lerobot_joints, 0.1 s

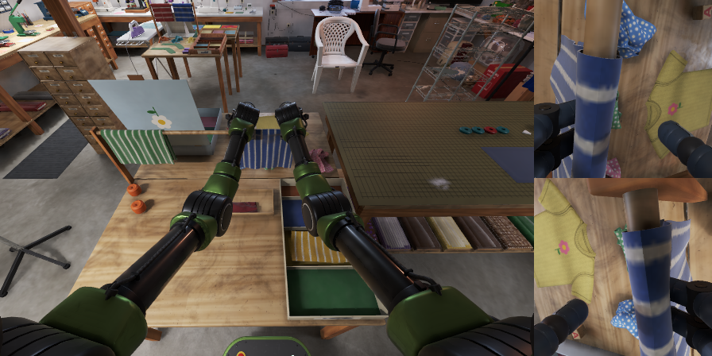R joints -13 54 54 -22 -43 -157, 898 -80 333, 47 -2 -88, -88 5 -47, 50, tips 0 -34 145, 12 33 147, -12 34 147. L joints -13 54 54 -23 -43 -157, 897 77 333, 46 3 -88, 88 5 47, 50, tips 0 34 146, 12 -33 146, -12 -33 147. Torso joints 677. Base. Head 0 48. Camera 116 0 881, 67 0 -75, 0 -100 0
{"right_j1.pos": -13.0, "right_j2.pos": 54.1, "right_j3.pos": 54.1, "right_j4.pos": -21.9, "right_j5.pos": -43.1, "right_j6.pos": -157.4, "right_grip.pos": 40, "right_thumb_x.pos": 0.0, "right_thumb_y.pos": -33.8, "right_thumb_z.pos": 145.3, "right_index_x.pos": 11.5, "right_index_y.pos": 33.4, "right_index_z.pos": 146.7, "right_middle_x.pos": -11.5, "right_middle_y.pos": 33.6, "right_middle_z.pos": 146.7, "left_j1.pos": -13.3, "left_j2.pos": 54.2, "left_j3.pos": 53.9, "left_j4.pos": -22.6, "left_j5.pos": -43.2, "left_j6.pos": -157.0, "left_grip.pos": 40, "left_thumb_x.pos": 0.0, "left_thumb_y.pos": 34.1, "left_thumb_z.pos": 145.7, "left_index_x.pos": 11.5, "left_index_y.pos": -33.0, "left_index_z.pos": 146.4, "left_middle_x.pos": -11.5, "left_middle_y.pos": -33.3, "left_middle_z.pos": 147.1, "t1.pos": 676.9, "forward.pos": 0.0, "left.pos": 0.0, "turn_left.pos": 0.0, "pan.pos": -0.1, "tilt.pos": 47.9}

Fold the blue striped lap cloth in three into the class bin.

{"right_j1.pos": -13.0, "right_j2.pos": 54.1, "right_j3.pos": 53.1, "right_j4.pos": -22.3, "right_j5.pos": -42.1, "right_j6.pos": -156.8, "right_grip.pos": 40, "right_thumb_x.pos": 0.0, "right_thumb_y.pos": -33.9, "right_thumb_z.pos": 145.3, "right_index_x.pos": 11.5, "right_index_y.pos": 33.3, "right_index_z.pos": 146.7, "right_middle_x.pos": -11.5, "right_middle_y.pos": 33.2, "right_middle_z.pos": 146.6, "left_j1.pos": -13.2, "left_j2.pos": 54.2, "left_j3.pos": 53.1, "left_j4.pos": -22.8, "left_j5.pos": -42.4, "left_j6.pos": -156.6, "left_grip.pos": 40, "left_thumb_x.pos": 0.0, "left_thumb_y.pos": 33.6, "left_thumb_z.pos": 145.6, "left_index_x.pos": 11.5, "left_index_y.pos": -33.3, "left_index_z.pos": 146.4, "left_middle_x.pos": -11.5, "left_middle_y.pos": -32.9, "left_middle_z.pos": 147.0, "t1.pos": 676.8, "forward.pos": 0.0, "left.pos": 0.2, "turn_left.pos": 0.0, "pan.pos": -0.3, "tilt.pos": 48.0}
